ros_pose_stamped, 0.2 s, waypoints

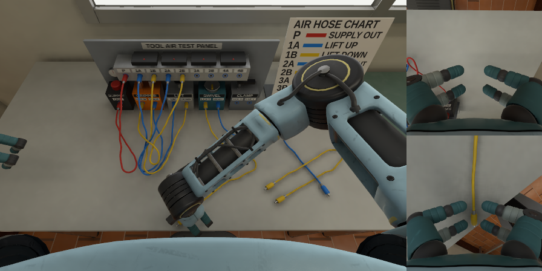R 214 41 16, 1 -1 -100, -73 -68 0, 20, tips 19 -18 109, 19 18 109, -19 18 109, -19 -19 109. L 300 451 191, 0 0 -100, 0 100 0, 28, tips 19 22 109, 19 -22 109, -19 -22 109, -19 22 109. Base. Head 0 60. Camera 119 3 613, 51 0 -86, 0 -100 0
right_pose: {position: {x: 0.2136, y: 0.0407, z: 0.0157}, orientation: {x: 0.916, y: -0.400, z: 0.006, w: 0.004}}
right_gripper: {position: 0.0202}
right_thumb: {thumb_x: 0.0186, thumb_y: -0.0180, thumb_z: 0.1093}
right_index: {index_x: 0.0186, index_y: 0.0184, index_z: 0.1090}
right_middle: {middle_x: -0.0186, middle_y: 0.0180, middle_z: 0.1088}
right_ring: {ring_x: -0.0186, ring_y: -0.0186, ring_z: 0.1091}
left_pose: {position: {x: 0.3001, y: 0.4505, z: 0.1910}, orientation: {x: 0.000, y: 1.000, z: -0.002, w: 0.002}}
left_gripper: {position: 0.0279}
left_thumb: {thumb_x: 0.0186, thumb_y: 0.0217, thumb_z: 0.1092}
left_index: {index_x: 0.0186, index_y: -0.0225, index_z: 0.1091}
left_middle: {middle_x: -0.0186, middle_y: -0.0221, middle_z: 0.1089}
left_ring: {ring_x: -0.0186, ring_y: 0.0222, ring_z: 0.1088}
base: {forward: 0.0000, left: 0.0000, turn_left: 0.000}
head: {pan: -0.002, tilt: 1.040}

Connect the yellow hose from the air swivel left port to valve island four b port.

right_pose: {position: {x: 0.2147, y: 0.0398, z: -0.0155}, orientation: {x: 0.919, y: -0.394, z: 0.006, w: 0.005}}
right_gripper: {position: 0.0068}
right_thumb: {thumb_x: 0.0186, thumb_y: -0.0105, thumb_z: 0.1093}
right_index: {index_x: 0.0186, index_y: 0.0110, index_z: 0.1089}
right_middle: {middle_x: -0.0186, middle_y: 0.0108, middle_z: 0.1088}
right_ring: {ring_x: -0.0186, ring_y: -0.0112, ring_z: 0.1091}
left_pose: {position: {x: 0.3001, y: 0.4502, z: 0.1911}, orientation: {x: 0.000, y: 1.000, z: -0.001, w: 0.002}}
left_gripper: {position: 0.0283}
left_thumb: {thumb_x: 0.0186, thumb_y: 0.0226, thumb_z: 0.1092}
left_middle: {middle_x: -0.0186, middle_y: -0.0222, middle_z: 0.1088}
left_ring: {ring_x: -0.0186, ring_y: 0.0222, ring_z: 0.1087}
base: {forward: -0.0002, left: -0.0008, turn_left: 0.000}
head: {pan: -0.005, tilt: 1.035}
